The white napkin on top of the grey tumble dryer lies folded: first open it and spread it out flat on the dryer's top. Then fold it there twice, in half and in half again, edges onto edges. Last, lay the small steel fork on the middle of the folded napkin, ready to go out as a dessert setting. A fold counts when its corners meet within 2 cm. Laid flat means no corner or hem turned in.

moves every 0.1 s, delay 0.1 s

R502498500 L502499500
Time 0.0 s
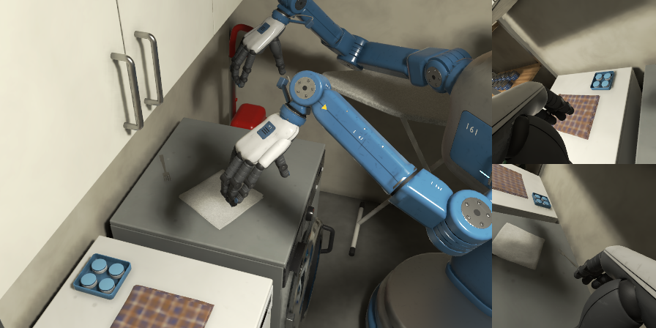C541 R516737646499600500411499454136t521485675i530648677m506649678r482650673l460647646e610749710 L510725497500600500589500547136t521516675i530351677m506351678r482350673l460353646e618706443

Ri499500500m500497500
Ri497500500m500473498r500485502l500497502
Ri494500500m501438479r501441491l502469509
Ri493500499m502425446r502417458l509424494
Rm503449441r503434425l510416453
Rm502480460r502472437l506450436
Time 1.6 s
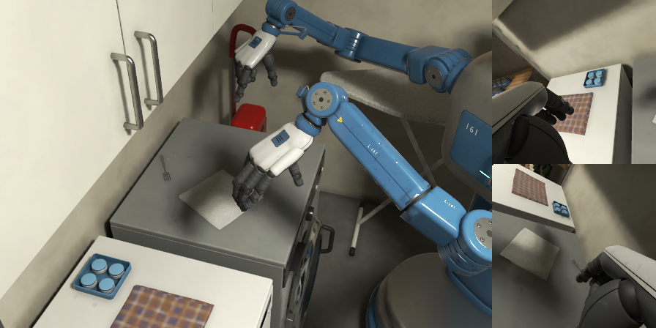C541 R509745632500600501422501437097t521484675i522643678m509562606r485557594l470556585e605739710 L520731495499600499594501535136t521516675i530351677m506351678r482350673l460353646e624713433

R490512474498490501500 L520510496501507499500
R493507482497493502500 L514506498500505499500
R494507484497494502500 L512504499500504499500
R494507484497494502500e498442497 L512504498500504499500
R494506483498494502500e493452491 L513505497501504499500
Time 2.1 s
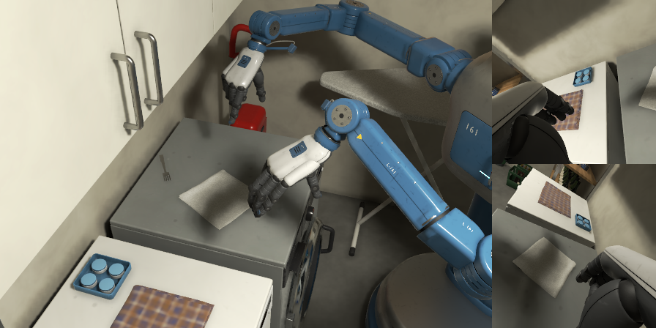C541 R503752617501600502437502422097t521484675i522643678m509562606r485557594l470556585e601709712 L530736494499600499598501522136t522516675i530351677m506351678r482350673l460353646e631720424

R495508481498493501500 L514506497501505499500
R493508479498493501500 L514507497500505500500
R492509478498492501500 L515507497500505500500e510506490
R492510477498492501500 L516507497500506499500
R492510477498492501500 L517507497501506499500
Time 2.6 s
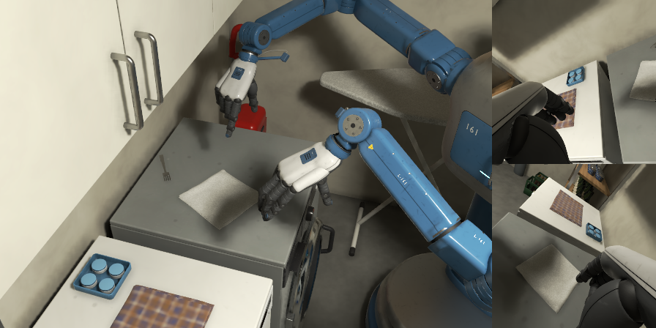C541 R499757608500600501447501415097t521484675i522643678m509562606r485557594l470556585e595686704 L536740493499600499599501514136t522516675i530351677m506351678r482350673l460353646e636723419

R491511475498491501500 L519508497501506500500
R490512472499489501500 L522510496501508500500
R490514470499488500500e469489465 L525513495500509500500
R489515468498488500500e469488461 L527515494500509499500
R488518465498488501500e467489455 L531518494501511499500
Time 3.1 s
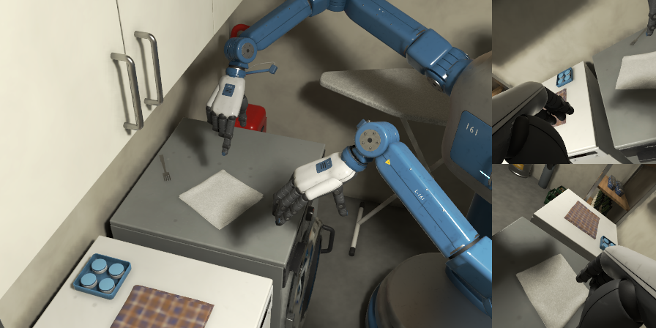C541 R492764594501600501466501406097t521484675i522643678m509562606r485557594l470556585e582678689 L547746491499600499600501499136t521516675i530351677m506351678r482350673l460353646e645729411

R487522464499487501500e466498454 L535522494501513499500
R487525464499487501500e465512456 L535526494501513499500
R488530467499488501500e468521460 L531528495501511499500
R490532472498490501500e472524465 L526528496501509499500
R493530478498493501500 L519525497501506499500
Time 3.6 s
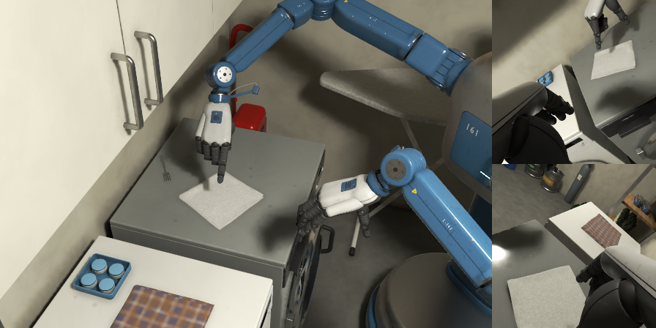C541 R484775577501600501487501401097t521484675i522643678m509562606r485557594l470556585e565678667 L562757488499600500598501479136t521516675i530351677m506351678r482350673l460353646e661738402

R495526483499495501500 L514521498500504499500
R497521488499496501500 L511517499500503500500
R499513491 L507511498
R501505496499499501500
hold
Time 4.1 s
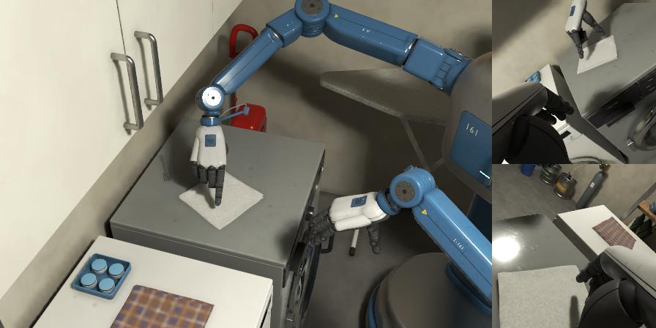C541 R480791567501600501499501400097t521484675i522643678m509562606r485557594l470556585e557687657 L570770487499600500595501470136t521516675i530351677m506351678r482350673l460353646e670745398

hold
hold
hold
hold
R502497500 L503498500
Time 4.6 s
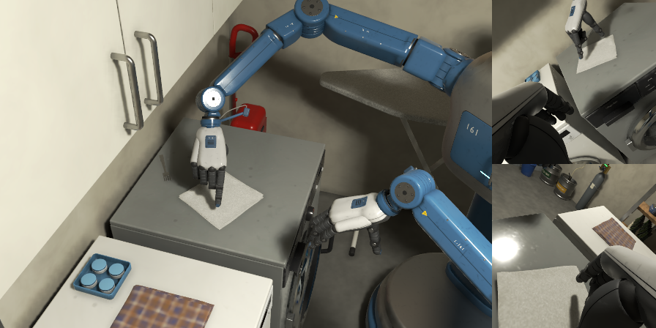C541 R480791567500600500499500400097t521484675i522643678m509562606r485557594l470556585e557687657 L570770487499600500595501470136t521516675i530351677m506351678r482350673l460353646e670745399

hold
R502497500
L501499499
hold
hold
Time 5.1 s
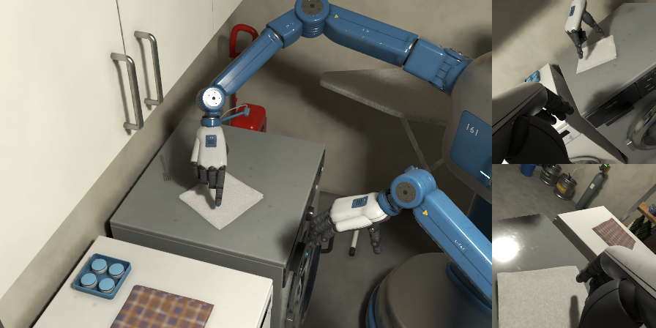C541 R480790567500600500499500400097t521484675i522643678m509562606r485557594l470556585e558687657 L571770487499600500595501470136t521516675i530351677m506351678r482350673l460353646e670745398

R501500500499500500500
R501503501e497505495
R501505501499501500500e497502493
R501504500e496502492
R501503500e496504493
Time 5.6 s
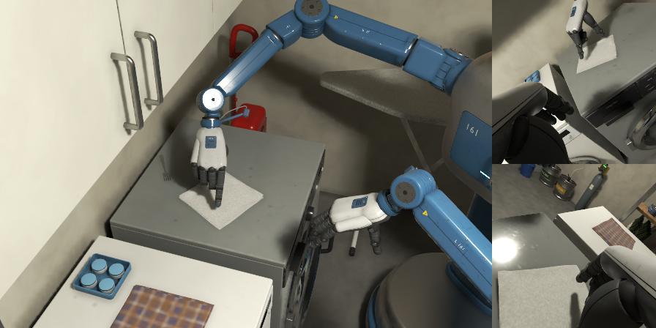C541 R480792567500600499499499400097t521484675i522643678m509562606r485557594l470556585e557687657 L571770487499600500595501470136t521516675i530351677m506351678r482350673l460353646e670745398

R502504500e496503492
R502505499e496502491
R501503499e496502491
R501502500e496501491
R502502500
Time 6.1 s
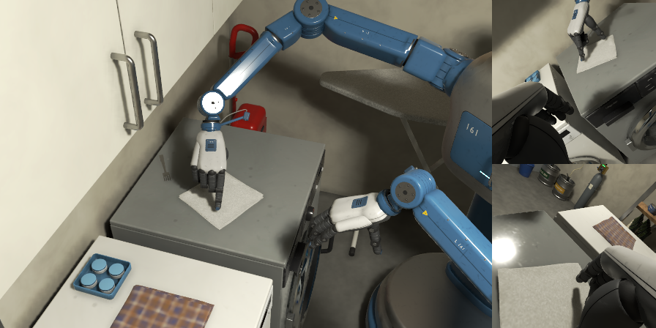C541 R480795567500600498498498400097t521484675i522643678m509562606r485557594l470556585e557687655 L571770487499600500595501470136t521516675i530351677m506351678r482350673l460353646e670745398

R502501499
R502502500
R501501500
R501501500e496503492
R501501500e497501492
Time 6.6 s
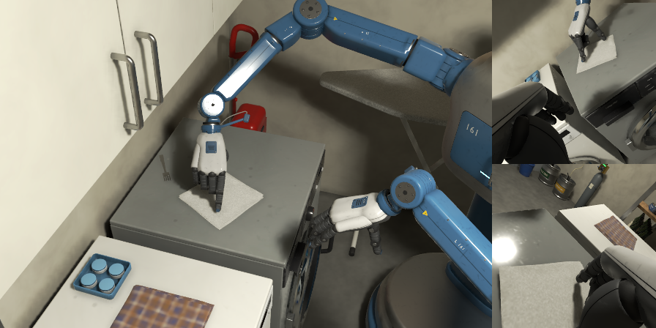C541 R480797567500600498498498400097t521484675i522643678m509562606r485557594l470556585e556687655 L571770487499600500595501470136t521516675i530351677m506351678r482350673l460353646e670745398

R502501500e496502492
R502501500e496503492
R502501499e496503492
R501501499e496503492
R501501500e496503492
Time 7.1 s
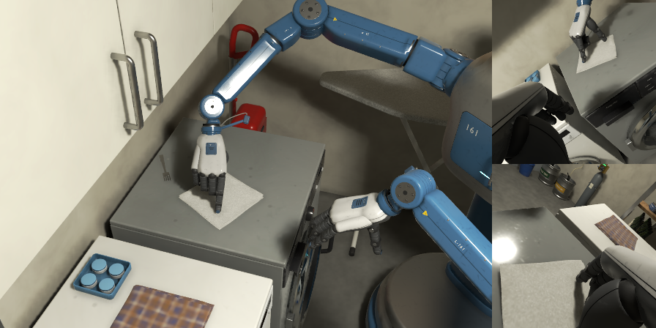C541 R480799567500600498498498400097t521484675i522643678m509562606r485557594l470556585e556687653 L571770487499600500595500470136t521516675i530351677m506351678r482350673l460353646e670745398

R502501500e497504494
R502498500
hold
hold
hold
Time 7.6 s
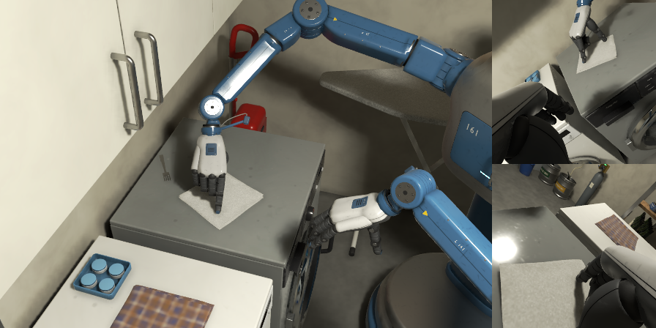C541 R480799567500600499498499400097t521484675i522643678m509562606r485557594l470556585e556686653 L571770487499600500595501470136t521516675i530351677m506351678r482350673l460353646e670745398

hold
hold
R504499499499498500500
R507499499499497500500
R510499498499496500500
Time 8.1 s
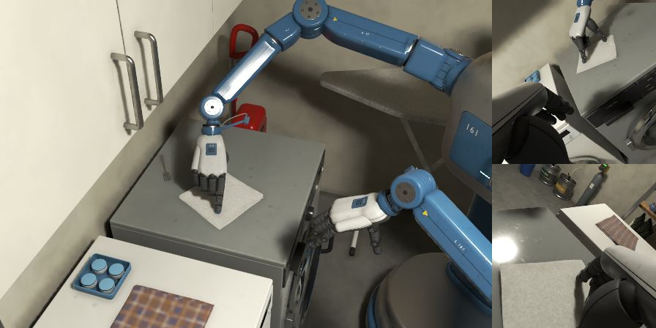C541 R480799567500600498500498400097t521484675i522643678m509562606r485557594l470556585e556686653 L571770487499600500595501470136t521516675i530351677m506351678r482350673l460353646e670745398

R512499497499495500500
R514499497500494500500
R517499496500493500500e498500495
R519499496499492500500t501502500
R519498496499491500500e498507500
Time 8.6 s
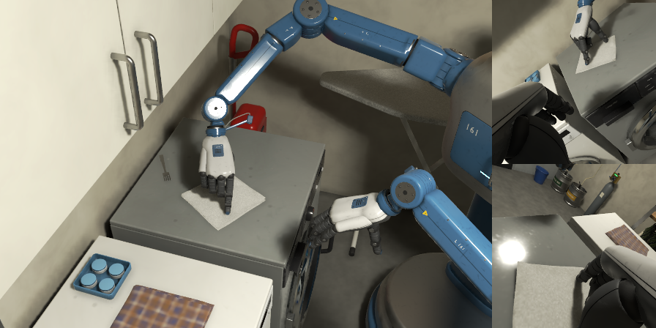C541 R487799566500600498510498401098t521483675i522643678m509562606r485557594l470556585e556686654 L571770487499600500595500470136t521516675i530351677m506351678r482350673l460353646e670745398

R519499496500491499500e498509500
R519499496500492499500t501501501e497506497
R519499496500492499500
R518498496499491499500
R517498496499492500500t501502500
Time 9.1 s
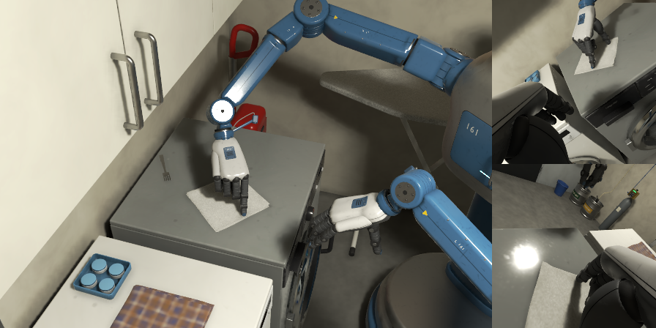C541 R496799564500600498526498403097t521484675i522643678m509562606r485557594l470556585e557686656 L571770487499600500595500470136t521516675i530351677m506351678r482350673l460353646e670745398

R515499497500493500500
R513499497500494499500
R511499497500496499500
R507499498t500501500
Rt500502500
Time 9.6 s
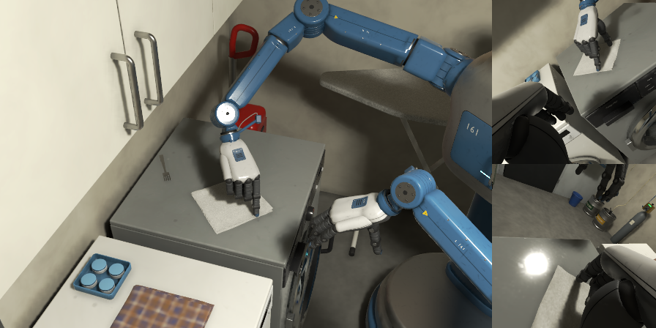C541 R503799562500600498538498407096t522485675i522643678m509562606r485557594l470556585e557686656 L571770487499600500595500470136t521516675i530351677m506351678r482350673l460353646e670745398

Rt501504501
hold
hold
Rt500502500
hold
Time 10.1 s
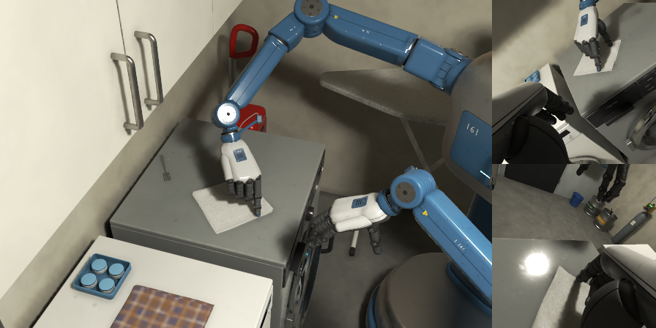C541 R504799562501600498538498408094t522487675i522643678m509562606r485557594l470556585e557686656 L571770487499600500595501470136t521516675i530351677m506351678r482350673l460353646e670745398

hold
hold
hold
hold
hold
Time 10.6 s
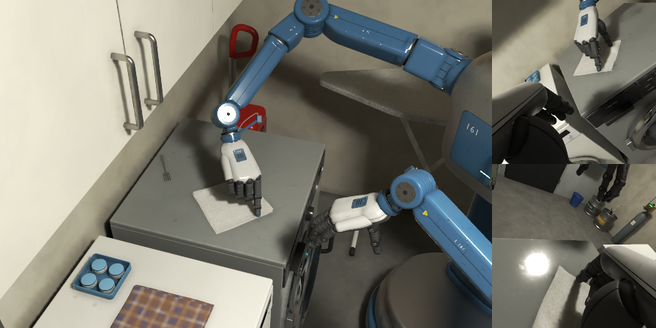C541 R504799562501600498538498407093t522489675i522643678m509562606r485557594l470556585e557686656 L571770487499600500595501470136t521516675i530351677m506351678r482350673l460353646e670745398

Rt499501500
hold
hold
hold
hold
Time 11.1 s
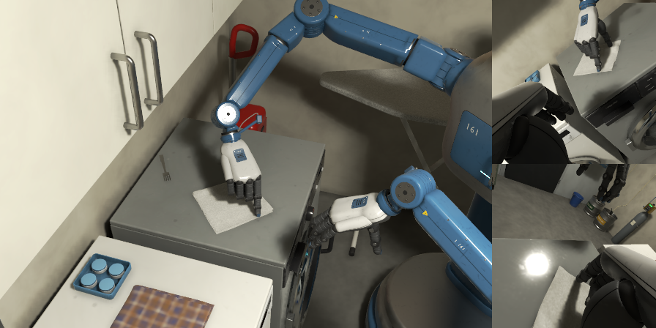C541 R504799562501600498538498407092t522489675i522643678m509562606r485557594l470556585e557686656 L571770487499600500595501470136t521516675i530351677m506351678r482350673l460353646e670745398

hold
hold
hold
hold
hold
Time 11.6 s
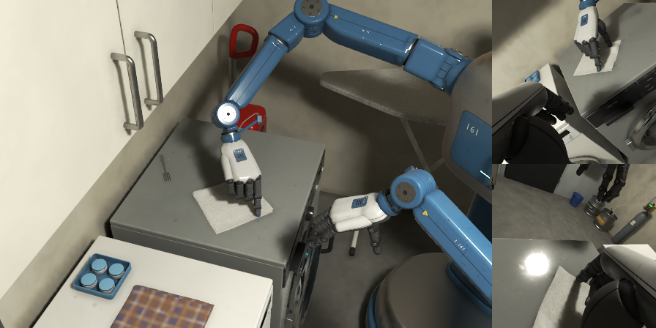C541 R504799562501600498538498407092t522489675i522643678m509562606r485557594l470556585e557686656 L571770487499600500595501470136t521516675i530351677m506351678r482350673l460353646e670745398

hold
hold
hold
hold
hold
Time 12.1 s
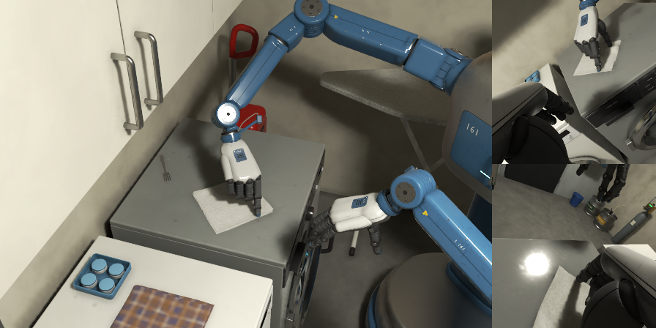C541 R504799562501600498538498407092t522489675i522643678m509562606r485557594l470556585e557686656 L571770487499600500595501470136t521516675i530351677m506351678r482350673l460353646e670745398

hold
hold
hold
Rt501500500
hold
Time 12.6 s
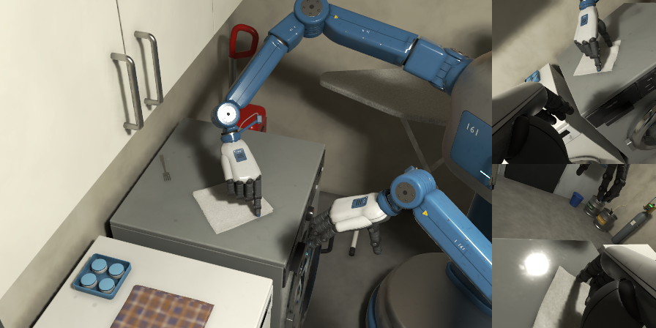C541 R504799562501600498538498407092t522489675i522643678m509562606r485557594l470556585e557686656 L571770487499600500595501470136t521516675i530351677m506351678r482350673l460353646e670745398

hold
hold
hold
hold
hold
